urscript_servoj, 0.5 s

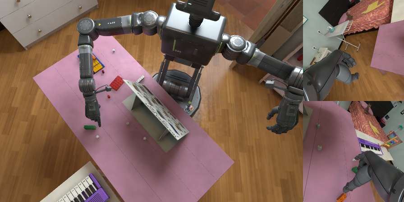R joints 81 70 -87 95 85 -43 -2, 534 -355 90, 0 0 -100, 89 45 0, 71, tips 15 -12 123, 15 104 124, 6 43 74, -10 40 66, -22 39 59. L joints 94 80 -39 112 81 -109 39, 391 428 408, 0 0 -100, -97 -25 0, 26, tips 15 -26 124, 21 -67 126, 4 -67 125, -12 -68 122, -28 -70 109. Torso joints 219. Base. Camera 776 15 1223, -35 -10 -93, -33 94 3
servoj([1.4201, 1.2240, -1.5109, 1.6607, 1.4790, -0.7427, -0.0293]) # right
rq_move(67) # right
set_thumb([0.015, -0.012, 0.123]) # right
set_index([0.015, 0.104, 0.124]) # right
set_middle([0.006, 0.043, 0.074]) # right
set_ring([-0.010, 0.040, 0.066]) # right
set_little([-0.022, 0.039, 0.059]) # right
servoj([1.6435, 1.3892, -0.6793, 1.9533, 1.4149, -1.8938, 0.6771]) # left
rq_move(186) # left
set_thumb([0.015, -0.026, 0.124]) # left
set_index([0.021, -0.067, 0.126]) # left
set_middle([0.004, -0.067, 0.125]) # left
set_ring([-0.012, -0.068, 0.122]) # left
set_little([-0.028, -0.070, 0.109]) # left
set_torso([0.219])
set_base([0.000, 0.000, 0.0000])

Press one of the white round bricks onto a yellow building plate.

servoj([1.3887, 1.0193, -1.4275, 1.5281, 1.8022, -0.9091, -0.6652]) # right
rq_move(66) # right
set_index([0.015, 0.106, 0.124]) # right
set_little([-0.021, 0.039, 0.059]) # right
servoj([1.6422, 1.3894, -0.6797, 1.9533, 1.4149, -1.8928, 0.6769]) # left
set_ring([-0.012, -0.069, 0.122]) # left
set_base([0.000, 0.000, 0.0001])
